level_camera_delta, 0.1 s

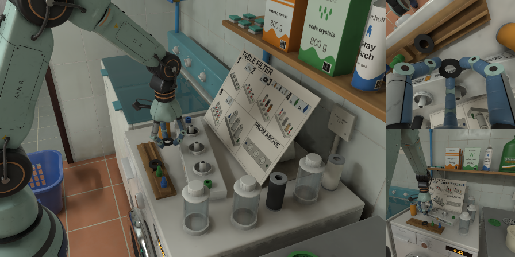R -81 586 847, 0 100 1, 65 0 76, 34, tips 0 -25 146, 21 13 146, -21 12 146. Base. Camera 659, 0 54 84, 100 0 0

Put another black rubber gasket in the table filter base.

R548484499499499500485t500510497i487493495m514492494 B500500500
